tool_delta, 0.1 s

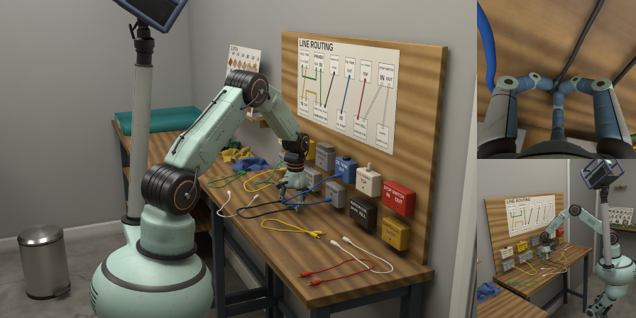R 187 713 1682, 0 100 0, -21 0 98, 9, tips 0 -15 132, 7 8 131, -8 8 130. Base. Camera 714, -1 29 96, 100 2 0

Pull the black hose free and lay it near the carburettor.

R500500500500500500498t500499499i505500500m495499500
